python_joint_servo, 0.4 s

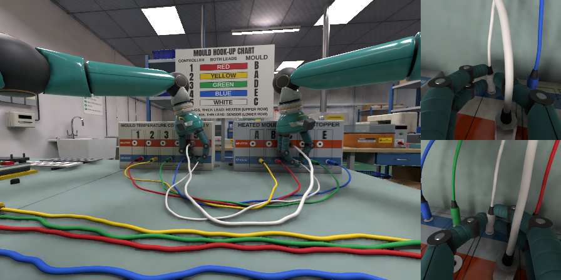R joints 110 58 -70 82 79 -98 -48, 623 -231 47, 12 -22 -97, -8 97 -23, 5, tips 0 -12 145, 12 10 146, -12 10 146. L joints 109 50 -65 78 91 -81 -44, 630 75 47, 12 -25 -96, 12 97 -23, 5, tips 0 11 145, 12 -11 146, -12 -10 146. Torso joints 360. Base. Camera 183 6 130, 100 6 -5, 6 -100 0
right.servo_j([1.928, 1.014, -1.221, 1.435, 1.379, -1.706, -0.832])
right.gripper.move(0.005)
right.move_thumb(0.000, -0.012, 0.145)
right.move_index(0.012, 0.010, 0.146)
right.move_middle(-0.012, 0.010, 0.146)
left.servo_j([1.905, 0.867, -1.128, 1.358, 1.589, -1.414, -0.770])
left.gripper.move(0.005)
left.move_thumb(0.000, 0.011, 0.145)
left.move_index(0.012, -0.011, 0.146)
left.move_middle(-0.012, -0.010, 0.146)
torso.move(0.360)
base.move(0.000, 0.000, 0.000)

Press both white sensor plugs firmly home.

right.servo_j([1.932, 0.995, -1.224, 1.398, 1.374, -1.703, -0.852])
right.gripper.move(0.000)
right.move_thumb(0.000, 0.013, 0.132)
right.move_index(0.012, -0.008, 0.138)
right.move_middle(-0.012, -0.009, 0.137)
left.servo_j([1.911, 0.850, -1.128, 1.318, 1.589, -1.416, -0.793])
left.gripper.move(0.000)
left.move_thumb(0.000, -0.014, 0.132)
left.move_index(0.012, 0.007, 0.137)
left.move_middle(-0.012, 0.007, 0.137)
